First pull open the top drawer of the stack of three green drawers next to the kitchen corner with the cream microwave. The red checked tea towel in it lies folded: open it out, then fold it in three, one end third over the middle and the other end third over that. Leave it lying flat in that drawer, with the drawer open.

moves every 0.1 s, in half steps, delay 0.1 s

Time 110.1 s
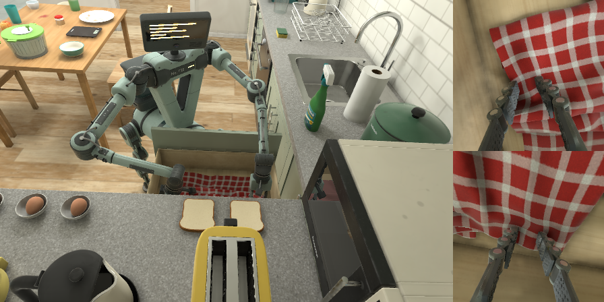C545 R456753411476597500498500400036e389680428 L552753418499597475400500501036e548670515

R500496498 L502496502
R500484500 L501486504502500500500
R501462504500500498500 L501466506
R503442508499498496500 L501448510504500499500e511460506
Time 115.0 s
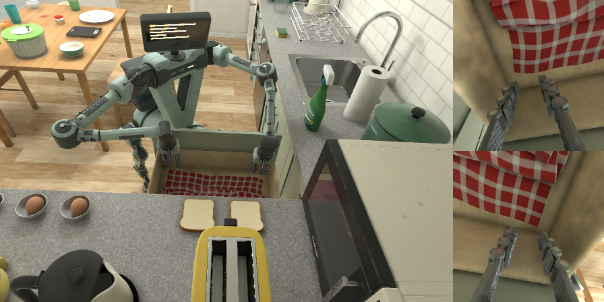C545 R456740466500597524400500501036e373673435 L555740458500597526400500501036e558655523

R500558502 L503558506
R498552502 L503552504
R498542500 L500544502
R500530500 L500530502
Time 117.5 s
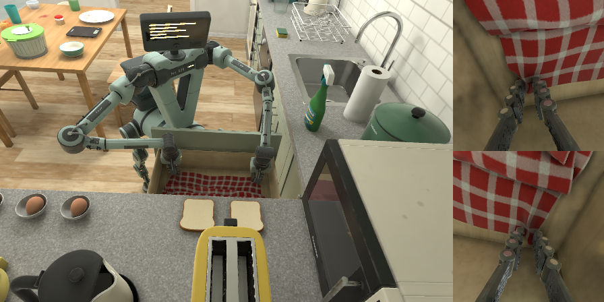C545 R458754467500597524400499501017e376679434 L553754459501597525400501501008e557663522

R508512501500500498491 L492512501
hold
R502510500502500500495
hold
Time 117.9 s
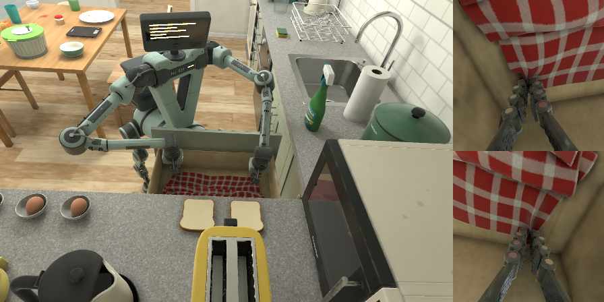C545 R459754467501597524400500501007e377680434 L553754459501597526400501501005e557663522

L498512502500500502490
hold
hold
hold
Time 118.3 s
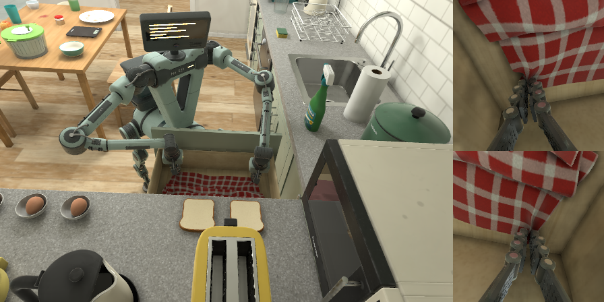C545 R459754467501597524400500501003e377680434 L552754459500597526400500501002e557663522

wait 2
R498498498 L498500500
R499486494 L498488498500500500500
R501464492498500500500 L499464496498502500500
R501444490496500501500 L499442494494502501500
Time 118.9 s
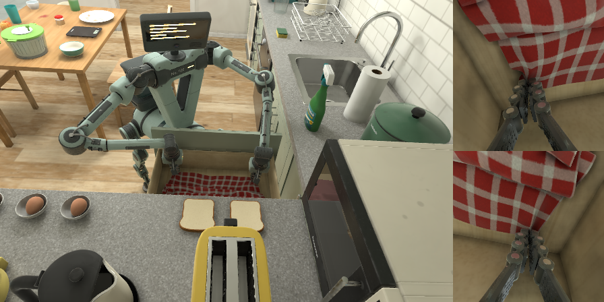C545 R459753466500597525400500501003e377679434 L552753459500597526400500501002e557662522

R500430486496502499500 L499430492492500499500e512450516
R499422482496502499500 L501426492488500500500e515444520
R499414478492500497500 L501416492484500500500
R501406476489500494500 L501408492478500501500
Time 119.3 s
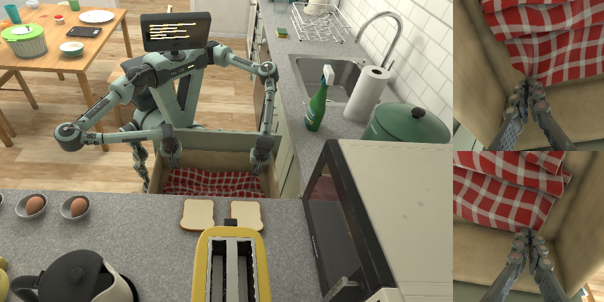C545 R459738463502598521400501502003e375674434 L552739457501598519400501502002e560652526

R498402474489500492500 L501404490476500501500
R498400474489500492500 L501404490476500501500e521448549
R499400476489500492500 L501404492476500501500e517448550
R499400480490502489500 L499404494476500501500e515454550
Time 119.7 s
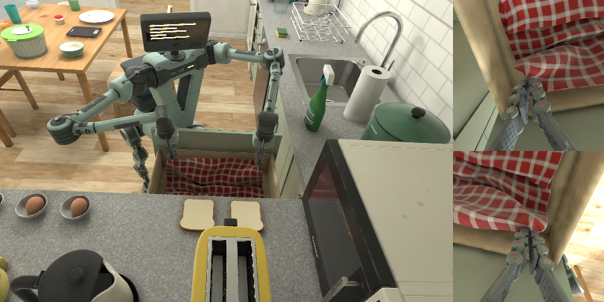C545 R459714457509599511400509502003e371666435 L552715455500600499400500502002e567637540

R498402488490502483500 L500404498476500501500e514456555
R495402497487502478500 L500402502476500501500
R494400503486502472500 L501400508476500499500
R497400505485502468500 L501400508476500499500
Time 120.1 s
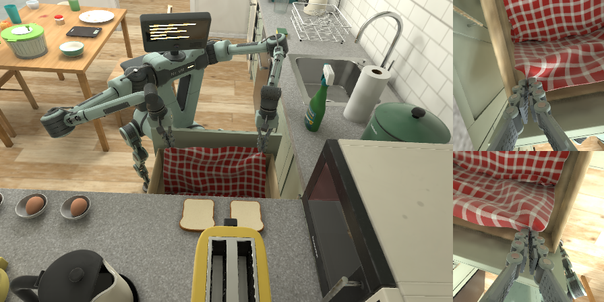C545 R458695455520598503402520502003e366662438 L552696455500598482400500501002e569630549

R497400507485502468500 L501400508476500501500e506468558
R497400507488502469500 L501402508476500501500e504470556
R495400507488500469500 L501402508476500499500e503476552
R495400507487500467500 L499400508476500499500e503480548
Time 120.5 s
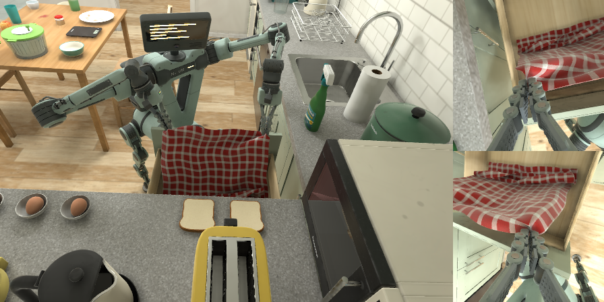C545 R457672456543590492410543500003e358658445 L552674456500593464400500501002e571624561

R497400508487502467500 L499400510476500501500e501482546
R497400510488502471500 L500400512478500501500e498482543
R498398514490500475500 L502400514480500501500e495482537
R498398516493500477500e545486459 L501400518482500501500e493480533
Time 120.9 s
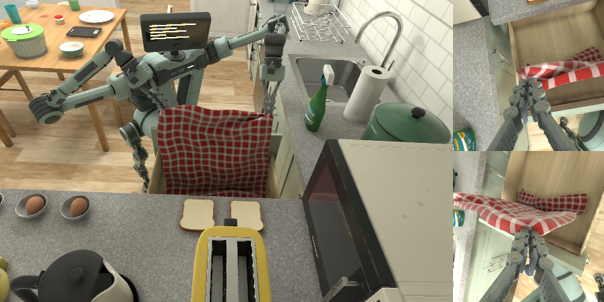C545 R456650458562576483422562495003e355657448 L552651459500585448400500501002e571619571

R499400518495500479500 L501400522484500500500e492480529
R499400520495500480500 L501398522486500500500e489478524
R501400522495500482500 L501398522486500500500e489478520
R501400522495500482500 L501400522486500500500e486478518
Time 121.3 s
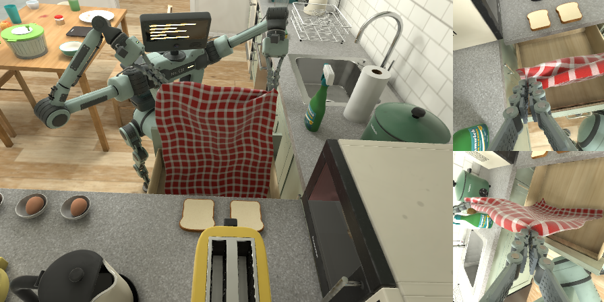C545 R456628462574564479433574492003e367652438 L552629463499578437400500501002e569615578

R501398522495500480500 L501400522486500500500e486478514
R499400520495500480500e542440494 L499398522486500500500e486478512
R499402520495500480500e527440504 L501400522486500498500e483476509
R499406518493500481500e512444512 L501406520486500498500e483478507
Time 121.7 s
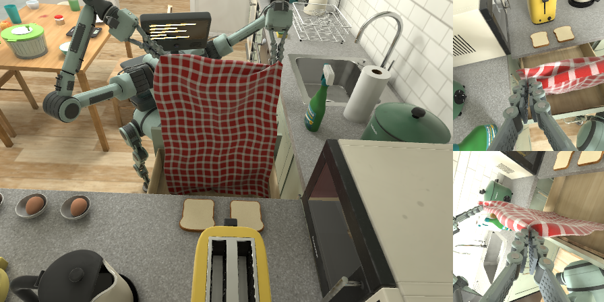C545 R456606467582553478444582489003e381639433 L552606468499571430400500501002e566610581

R498428514496500484500e506458513 L500430516490500499500e486482504
R499452510497500490500e507474507 L499452510492500499500
R500478502 L500478502
R500494500
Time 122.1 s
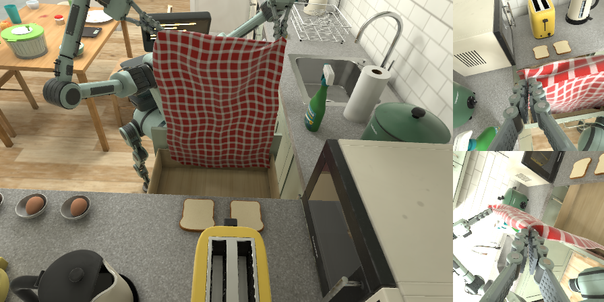C545 R455590470587544476452587487003e384629435 L552590472499565424400500502002e563606582

L500500500
R500500500500500498500
hold
hold
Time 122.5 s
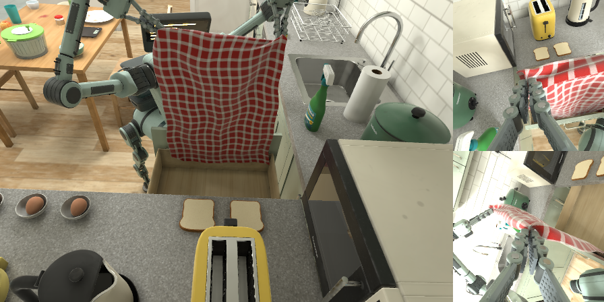C545 R455589470587543476453587486003e384629435 L552589472499565424400501501002e563606582

hold
hold
hold
hold
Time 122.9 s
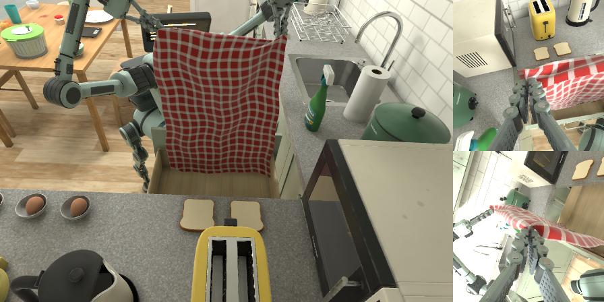C545 R455589470587543476453587486003e384629435 L552589472499565424400501501002e563606582

hold
hold
hold
hold
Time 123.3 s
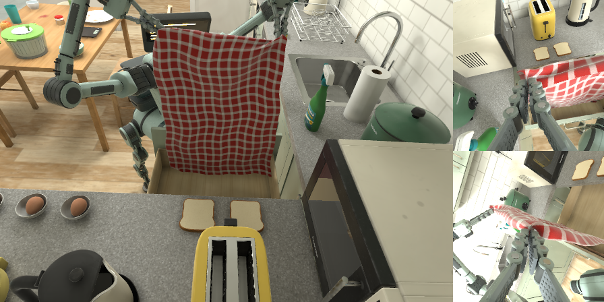C545 R455589470587543476453587486003e384629435 L552589472499565424400501501002e563606582

hold
hold
hold
hold
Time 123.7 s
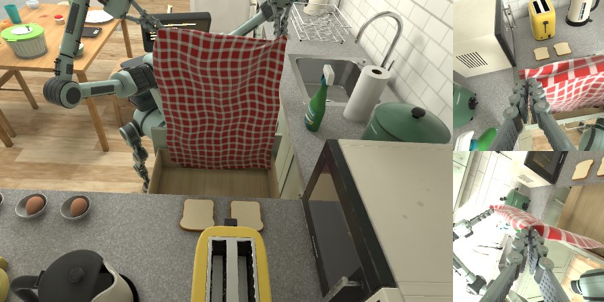C545 R455589470587543476453587486003e384629435 L552589472499565424400501501002e563606582

hold
hold
hold
hold
